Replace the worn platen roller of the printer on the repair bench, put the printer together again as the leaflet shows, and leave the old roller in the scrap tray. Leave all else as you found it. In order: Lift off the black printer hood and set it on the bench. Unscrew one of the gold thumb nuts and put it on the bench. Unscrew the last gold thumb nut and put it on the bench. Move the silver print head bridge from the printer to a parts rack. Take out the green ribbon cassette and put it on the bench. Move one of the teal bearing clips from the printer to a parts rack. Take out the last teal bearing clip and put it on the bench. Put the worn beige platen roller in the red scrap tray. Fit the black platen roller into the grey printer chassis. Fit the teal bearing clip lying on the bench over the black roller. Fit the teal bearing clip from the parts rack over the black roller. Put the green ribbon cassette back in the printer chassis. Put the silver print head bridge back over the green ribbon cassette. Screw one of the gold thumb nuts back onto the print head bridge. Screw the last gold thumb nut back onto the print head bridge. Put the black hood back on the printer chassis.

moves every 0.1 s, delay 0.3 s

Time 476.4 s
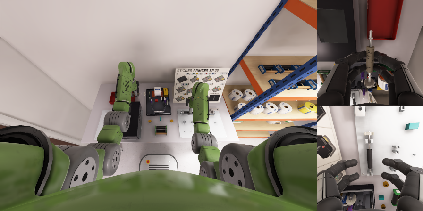C561 R560687346501600500502500400052t518466634i518534634m482534634r482466633e552632269 L451670371500600503498497600012t518514647i518486646m482486646r482514646e451618292 E500560

L469510509
L470512509502500501500
L470512509
L470512510502500500500
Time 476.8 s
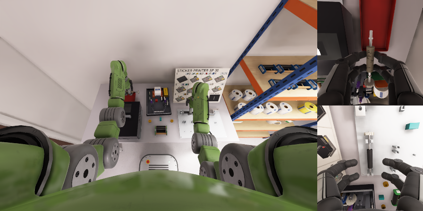C561 R560687346501600500502500400052t518466634i518534634m482534634r482466633e552632269 L438672377500600505499495600012t518514647i518486646m482486646r482514646e445616296 E500560

L471512510502500500500
L476516507
L482521503502500501500
L489527501t500486493i500519492m500517493r500481491
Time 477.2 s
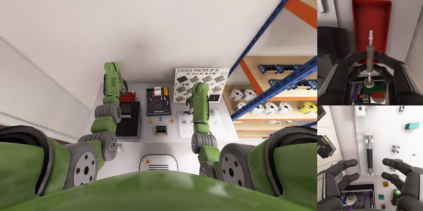C561 R560687346501600500502500400052t518466634i518534634m482534634r482466633e552632269 L426677381500600506499494600012t518514647i518486646m482486646r482514646e439615300 E500560

L494528501
L498519500
L500507499
hold
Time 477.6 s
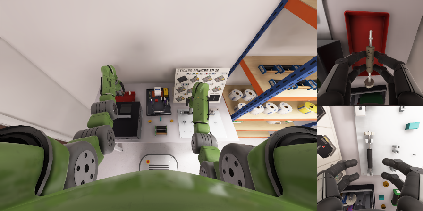C561 R560687346501600500502500400052t518466634i518534634m482534634r482466633e552632269 L418686383499600508499492600012t518514647i518486646m482486646r482514646e436614303 E500560

hold
hold
hold
hold
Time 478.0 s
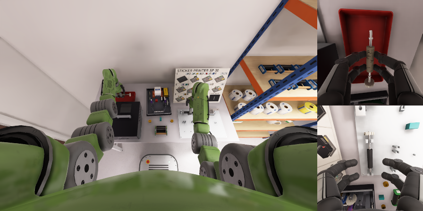C561 R560687346501600500502500400052t518466634i518534634m482534634r482466633e552632269 L417692384499600508499492600012t518514646i518486647m482486646r482514646e435614304 E500560

L501499499
hold
L501498498
L501498498
hold
L501500499
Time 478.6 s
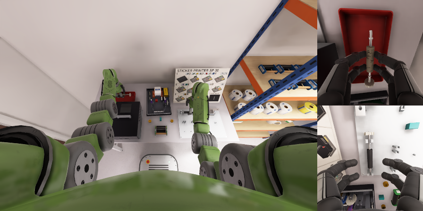C561 R560687346501600500502500400052t518466634i518534634m482534634r482466633e552632269 L417692384499600508499492600012t518514646i518486647m482486646r482514646e435614304 E500560

L500505498
L500511498
L500515497
L500514498
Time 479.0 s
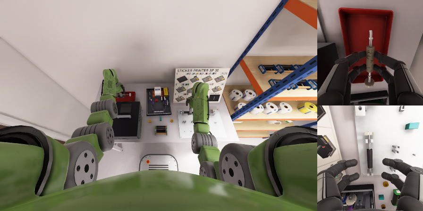C561 R560687346501600500502500400052t518466634i518534634m482534634r482466633e552632269 L417692384499600508499492600012t518514646i518486647m482486646r482514646e435614304 E500560

L500509498
hold
hold
hold
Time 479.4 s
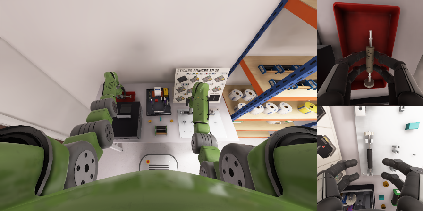C561 R560687346501600500502500400052t518466634i518534634m482534634r482466633e552632269 L417698383499600508499492600012t518514646i518486647m482486646r482514646e435613305 E500560

hold
L501500498
L501501498
L501502498
L501501499
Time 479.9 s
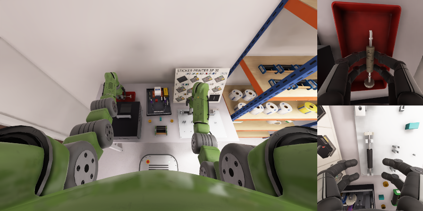C561 R560687346501600500502500400052t518466634i518534634m482534634r482466633e552632269 L417698383499600508499492600012t518514646i518486647m482486646r482514646e435613305 E500560

L501501499
L500501498
L500502497
L500502498
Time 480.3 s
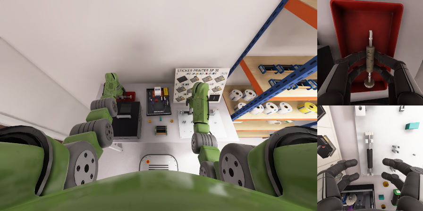C561 R560687346501600500502500400052t518466634i518534634m482534634r482466633e552632269 L417700383499600508499492600012t518514646i518486647m482486646r482514646e435613305 E500560

L500502498
L500502498
L501502499
L501501499
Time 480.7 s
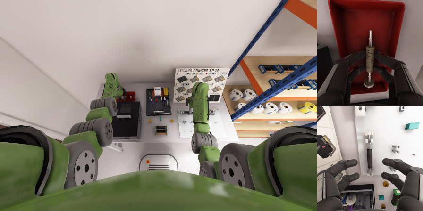C561 R560687346501600500502500400052t518466634i518534634m482534634r482466633e552632269 L417701383499600508499492600012t518514646i518486647m482486646r482514646e435613306 E500560

L501501498
L500501498
L500501498
L500502498
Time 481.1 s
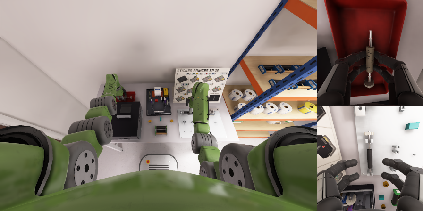C561 R560687346501600500502500400052t518466634i518534634m482534634r482466633e552632269 L417702383499600508499492600012t518514646i518486647m482486646r482514646e434612307 E500560

L500498498
L500497498
hold
hold
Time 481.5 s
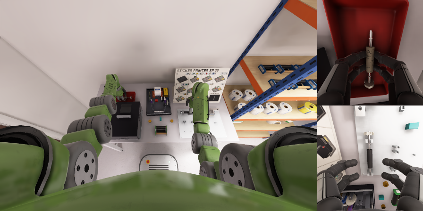C561 R560687346501600500502500400052t518466634i518534634m482534634r482466633e552632269 L417703384499600508499492600012t518514646i518486646m482486646r482514646e434611308 E500560

L501498497
hold
Lt500490496i500515494m500513495r500486494
L500497499t500496498i500505498m500505498r500495498
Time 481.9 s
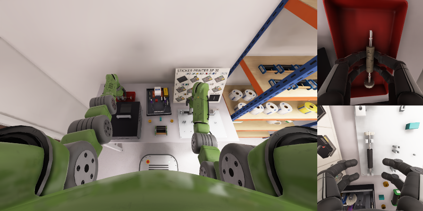C561 R560687346501600500502500400052t518466634i518534634m482534634r482466633e552632269 L417703384499600508499492600012t518514646i518486647m482485646r482514646e434611307 E500560

Lt500501500i500499500m500499500r500501500
Lt500501500i500499500m500499500r500501500
Lt500502500i500499500m500499500r500501500
L501498497t500502500i500498500m500498500r500502500
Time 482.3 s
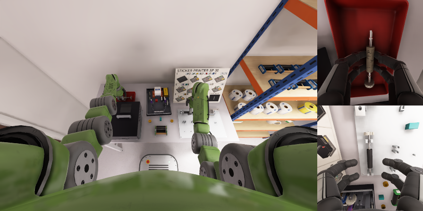C561 R560687346501600500502500400052t518466634i518534634m482534634r482466633e552632269 L417703383499600508499492600013t518514646i518485647m482485646r482514646e434612307 E500560

Lt500502500i500498500m500498500r500502500
hold
Lt500501500i500498500r500502500
Lt500501500
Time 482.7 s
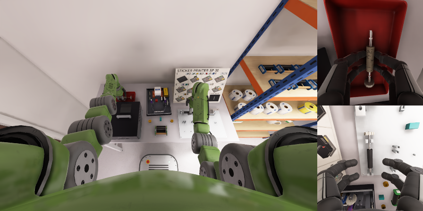C561 R560687346501600500502500400052t518466634i518534634m482534634r482466633e552632269 L417702383499600508499492600018t518517646i518483647m482483646r482516646e434612307 E500560

Lt500501500m500499500
Lt500501500r500501500
hold
hold
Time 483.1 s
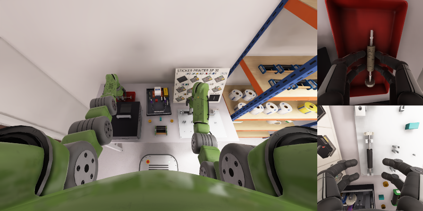C561 R560687346501600500502500400052t518466634i518534634m482534634r482466633e552632269 L417702383499600508499492600021t518518646i518481647m482481646r482519646e434612307 E500560

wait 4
L501489497
L501480496
L501477496
L500477497500499500500
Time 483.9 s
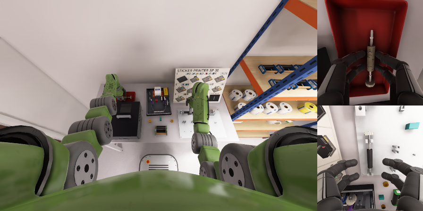C561 R560687346501600500502500400052t518466634i518534634m482534634r482466633e552632269 L417702383499600508499492600023t518519647i518480647m482481646r482519647e434612307 E500560

L500478498
L500480499
L500487499
hold
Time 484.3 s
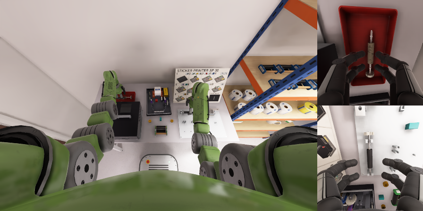C561 R560687346501600500502500400052t518466634i518534634m482534634r482466633e552632269 L417693383499600509498491600023t518519647i518480647m482481646r482519646e435615303 E500560

hold
hold
hold
hold
L502482495t500506500i500495499m500494500r500506500
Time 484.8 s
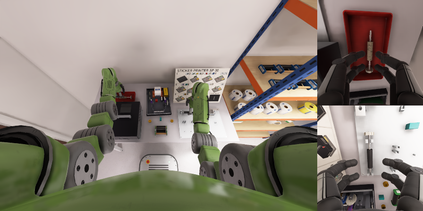C561 R560687346501600500502500400052t518466634i518534634m482534634r482466633e552632269 L417689383499600508498491600023t518519647i518480647m482481646r482519646e435615302 E500560

L504464491t500511500i500489499m500489500r500511500
L505454490t500510500i500489500m500489500r500511500
L505456489t500506500m500493500r500507500
L506462485498500500500
L509470479497500500500i500499500
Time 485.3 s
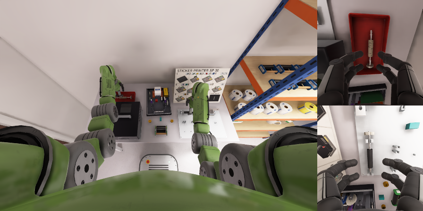C561 R560687346501600500502500400052t518466634i518534634m482534634r482466633e552632269 L418680381499600509498491600037t518527647i518474646m482473646r482526647e436616299 E500560

L511478470496500499500
L513483463495500499500
L515486460494500500500
L516487460494500500500
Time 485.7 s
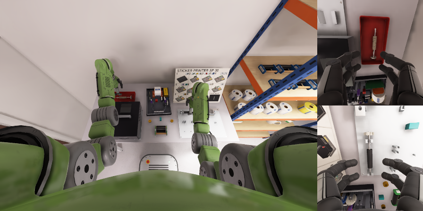C561 R560687346501600500502500400052t518466634i518534634m482534634r482466633e552632269 L420666374498600508498492600046t518531647i518469647m482469646r482531647e438615295 E500560

L514492459
L512497458
L511500457
L511500457498501500500
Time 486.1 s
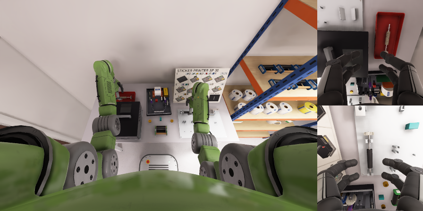C561 R560687346501600500502500400052t518466634i518534634m482534634r482466633e552632270 L426660359499600502498498600046t518531647i518469647m482469646r482531647e441617285 E500560

L511501456
L511501455e508500460
L512502455
L512502458
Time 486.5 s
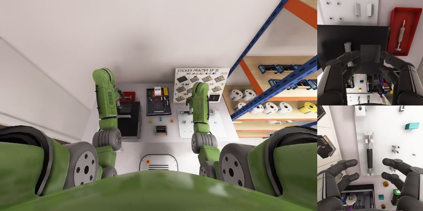C561 R560687346501600500502500400052t518466634i518534634m482534634r482466633e552632270 L431660342499600501498499600046t518531647i518469647m482469646r482531647e445620270 E500560

L508501473
L503500489
hold
hold
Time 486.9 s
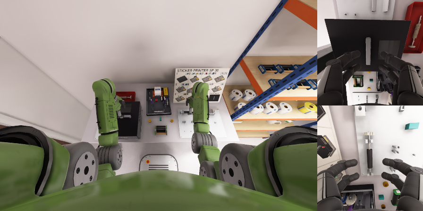C561 R560687346501600500502500400052t518466634i518534634m482534634r482466633e552632270 L436661325499600501498499600046t518531647i518469647m482469646r482531647e448621253 E500560

hold
L500500498
Rt500498502i500502502m500502502r500498502
Rt500491507i500510508m500510508r500489508
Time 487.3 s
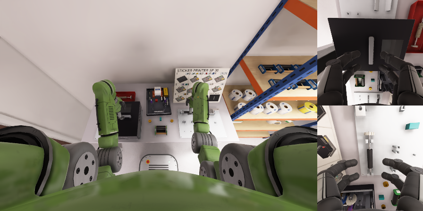C561 R560687346501600500502500400052t518466634i518534634m482534634r482466633e552631270 L436661324499600500498500600046t518531647i518469647m482469646r482531647e449621251 E500560

Rt500475513i500524513m500524513r500475513
Rt500470511i500533511m500533510r500467511
Rt500473505i500527505m500527504r500473505
Rt500484500i500515500m500515500r500486500
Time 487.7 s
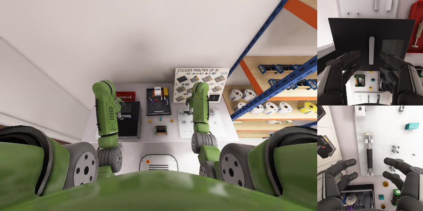C561 R560687346501600500502500400066t518459639i518542639m482542640r482458639e552632270 L436661324499600500498500600046t518531647i518469647m482469646r482531647e449621251 E500560

hold
hold
hold
R500501499t500507500i500494500m500494500r500505500
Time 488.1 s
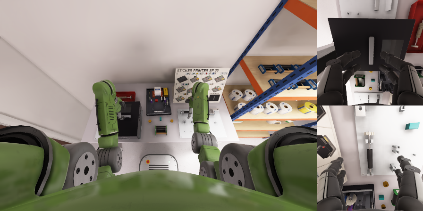C561 R560687346501600500502500400126t518426647i518574647m482574647r482427647e552632270 L436661324499600500499500600046t518531647i518469647m482469646r482531647e449621251 E500560

R500503499t500512500i500489500m500489500r500511500
R500505499t500511500i500489500m500489500r500511500
R499506499t500508499i500490499m500490499r500510499
R499507498t500506499i500490499m500490499r500511499
R499507498t500505500i500489500m500489500r500511500
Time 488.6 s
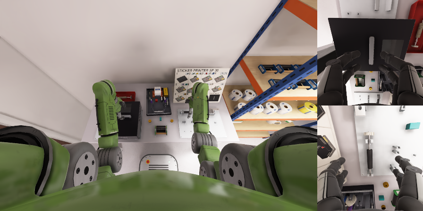C561 R560688346501600500502500400114t518435647i518565647m482565647r482435647e552632270 L436661324499600500499500600046t518531647i518469647m482469646r482531647e449621251 E500560

R500507499t500506500i500488500m500488500r500512500
R500507500t500507500i500488500m500488500r500513500
R500507500t500508500i500488500m500488500r500512500
R499507499500499500500t500508500i500488500m500488500r500512500
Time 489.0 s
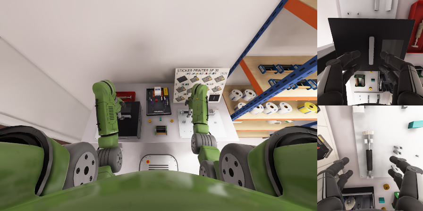C561 R560691346501600500502500400093t518443647i518553647m482553647r482448647e552633270 L436661324499600500499500600046t518531647i518469647m482469646r482531647e449621251 E500560

Rt500508500i500488500m500488500r500512500
Rt500509500i500488500m500488500r500512500
Rt500509500i500488500m500488500r500512500
Rt500512500i500489500m500489500r500505500
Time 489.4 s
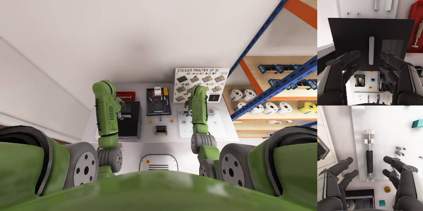C561 R560694346501600500503500400068t518453647i518538647m482538647r482463647e552633270 L436661324499600500499500600046t518531647i518469647m482469646r482531647e449621251 E500560

Rt500512500i500495500m500495500r500505500
Rt500512500i500496500m500496500r500504500
R500501499t500502499i500495499m500495499r500505499
R500503499t500510497i500482494m500482494r500518494
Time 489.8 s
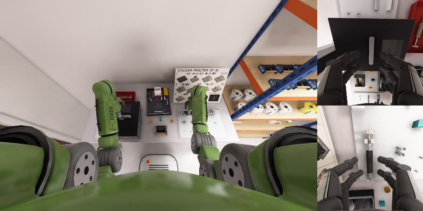C561 R560694346501600500503500400042t518466647i518524647m482524647r482474647e552633270 L436661324499600500499500600046t518531647i518469647m482469646r482531647e449621251 E500560

R501504499t500505500i500501500m500501500r500501500
R501504499t500508498i500492497m500492497r500509497
R500505499t500499502i500509503m500509503r500492503
R500505498
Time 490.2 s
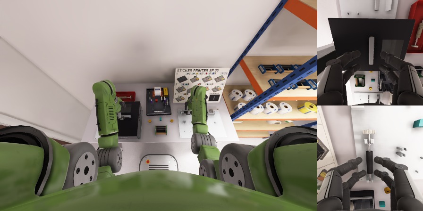C561 R560695346501600500503500400020t518477645i518513644m482513644r482486644e552634270 L436661324499600500499500600046t518531647i518469647m482469646r482531647e449621251 E500560

R500505498
R500504499
R500503499i500501500m500501500
hold
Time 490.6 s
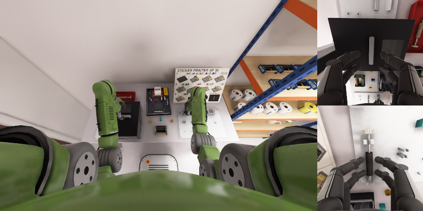C561 R560697346501600500503500400026t518478647i518520646m482520646r482480646e552634270 L436661324499600500499500600046t518531647i518469647m482469646r482531647e449621251 E500560

R500500499
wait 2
R501501499
R501502500501500500500
R501503501
R501502501
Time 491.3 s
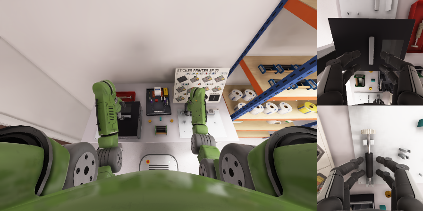C561 R560698346501600500503500400028t518478647i518522647m482522647r482479647e552634269 L436661324499600500499500600046t518531647i518469647m482469646r482531647e449621251 E500560

hold
R500500499
hold
hold
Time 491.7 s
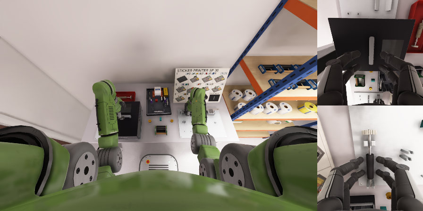C561 R560699346501600501503501400028t518478647i518522647m482522647r482479647e552635270 L436661324499600500499500600046t518531647i518469647m482469646r482531647e449621251 E500560

Rt500506500i500495500m500495500r500505500
hold
Rt500506500i500495500m500495500r500505500
Rt500506500i500495500m500495500r500505500
Rt500506500i500495500m500495500r500505500
Rt500501500i500499500m500499500r500505500
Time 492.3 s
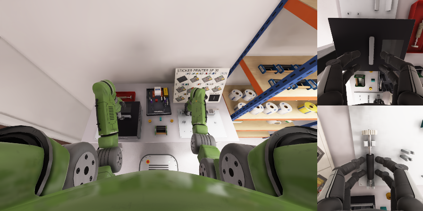C561 R560700346501600501503501400020t518482647i518519647m482519647r482482647e552635270 L436661324499600500499500600046t518531647i518469647m482469646r482531647e449621251 E500560

R500500498t500505497i500493497m500493497r500506497
Rt500512494i500483493m500484493r500515493
Rt500518491i500475488m500476488r500523488
Rt500519491m500476488r500524488
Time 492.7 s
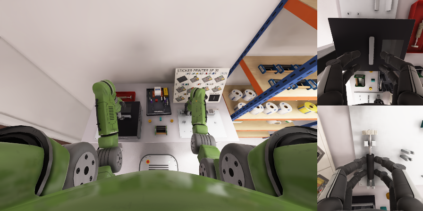C561 R560700346501600501503501400015t518485648i518517647m482516647r482485647e552635270 L436661324499600500499500600046t518531647i518469647m482469646r482531647e449621251 E500560

Rm500476489
hold
Rt500518492
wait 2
R500498498
R500496498
R500495498
R500494498
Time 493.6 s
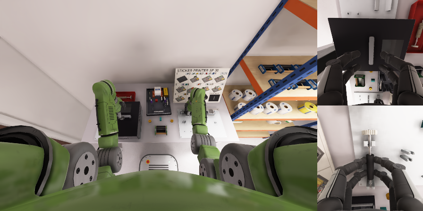C561 R560700346501600501503501400012t518487646i518514646m482514646r482486646e552635269 L436661324499600500499500600046t518531647i518469647m482469646r482531647e449621250 E500560

R500494498
R500493498
R499493498
R499493498
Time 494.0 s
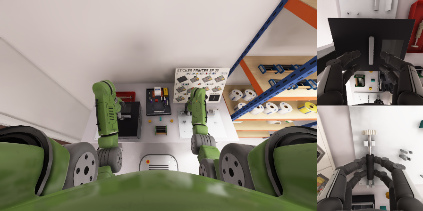C561 R560699346501600501503501400012t518486647i518514646m482514646r482486646e552635269 L436661324499600500499500600046t518531647i518469647m482469646r482531647e449621250 E500560

R499494498
R500494498
R500496499
hold
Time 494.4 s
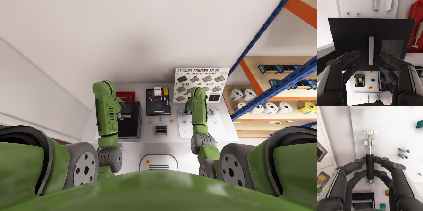C561 R560697346501600501503501400012t518486647i518514646m482514646r482486646e552634269 L436661324499600500499500600046t518531647i518469647m482469646r482531647e449621250 E500560

hold
R498486500500501500500
R495472500
R491466501
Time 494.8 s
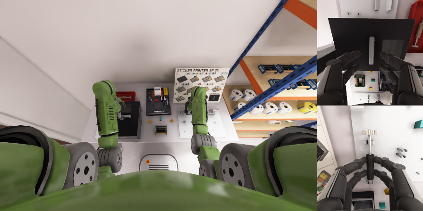C561 R560695346501600501503501400012t518487647i518514646m482514646r482486646e552634269 L436661324499600500499500600046t518531647i518469647m482469646r482531647e449621251 E500560

R487470501
R480476503
R474482505500499501500
R471485507
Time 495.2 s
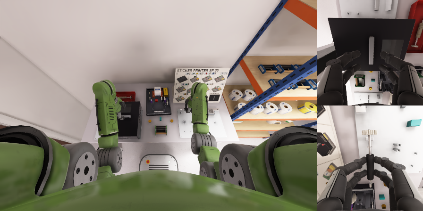C561 R558685346501600501502501400012t518487647i518514646m482514646r482486646e552632269 L436661324499600500499500600046t518531647i518469647m482469646r482531647e449621251 E500560

R470485508
R470485507500499500500
R470485507
R469490505500499500500
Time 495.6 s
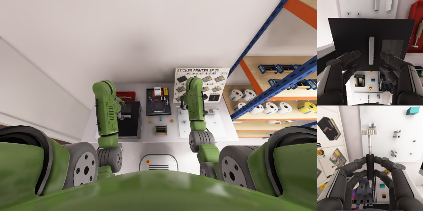C561 R547678349501600501503501400012t518487647i518514646m482514646r482486646e549629272 L436661324499600500499500600046t518531647i518469647m482469646r482531647e449621251 E500560

R468494505
R467497505
R467497506500499501500
R467498506
